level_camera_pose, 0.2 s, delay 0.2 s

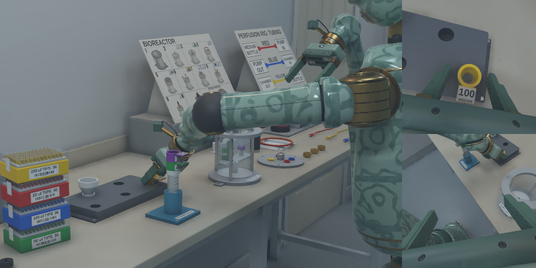R 289 251 1765, -61 65 -45, -56 5 83, 110. L -124 520 1702, -57 73 38, 55 0 83, 60. Base. Camera 566, 0 23 97, 100 -2 0
R572563691439565455444505583110 L469630676443573538555500583060 B500500500

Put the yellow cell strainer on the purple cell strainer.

L469630676443573538555500583000
